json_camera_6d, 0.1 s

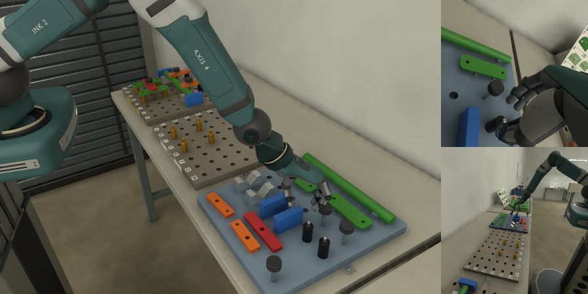R 188 126 801, 6 84 55, 99 1 -12, 35, tips 15 22 124, 24 72 125, 6 72 125. Base. Camera 1529, -6 -84 -54
{"arm": {"position": [0.188, 0.126, 0.801], "rotation": [0.109, -0.549, 0.829, 0.992, 0.012, -0.122], "gripper": 0.035, "thumb": [0.015, 0.022, 0.124], "index": [0.024, 0.072, 0.125], "middle": [0.006, 0.072, 0.125]}, "base": [0.000, 0.000, 0.000]}

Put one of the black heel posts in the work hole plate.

{"arm": {"position": [0.199, 0.150, 0.799], "rotation": [0.127, -0.548, 0.827, 0.990, 0.021, -0.138], "gripper": 0.035, "thumb": [0.015, 0.022, 0.124], "index": [0.024, 0.072, 0.125], "middle": [0.006, 0.073, 0.125]}, "base": [0.000, 0.000, 0.000]}
